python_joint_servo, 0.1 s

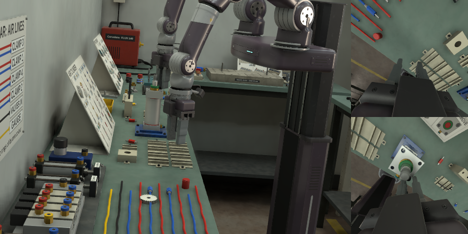R joints -8 28 42 94 0 16 -27, 404 -141 185, 0 0 -100, 58 -82 0, 17. L joints 20 56 29 70 0 25 -1, 473 339 111, 0 0 -100, 34 -94 0, 39. Torso joints 925. Base. Camera 930 1868 543, -27 -93 -22, -96 26 9
right.servo_j([-0.136, 0.492, 0.730, 1.638, 0.001, 0.281, -0.478])
right.gripper.move(0.017)
left.servo_j([0.350, 0.974, 0.509, 1.227, 0.008, 0.430, -0.010])
left.gripper.move(0.039)
torso.move(0.925)
base.move(0.000, 0.000, 0.000)

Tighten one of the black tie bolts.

right.servo_j([-0.126, 0.503, 0.724, 1.628, -0.002, 0.287, -0.979])
